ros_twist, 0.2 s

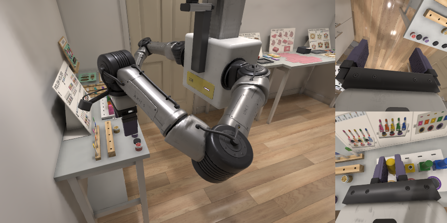R 447 -384 131, 86 -12 -50, -14 -99 0, 19. L 494 164 285, 0 0 -100, 0 -100 0, 94. Base. Camera 590 616 601, -40 -74 -53, -88 47 0

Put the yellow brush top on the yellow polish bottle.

right_twist: {linear: {x: -0.008, y: -0.130, z: -0.019}, angular: {x: -0.18, y: -1.04, z: -0.06}}
right_gripper: {position: 0.011}
left_twist: {linear: {x: 0.000, y: 0.000, z: 0.000}, angular: {x: 0.00, y: 0.00, z: 0.00}}
left_gripper: {position: 0.094}
cmd_vel: {linear: {x: 0.000, y: 0.000}, angular: {z: 0.00}}
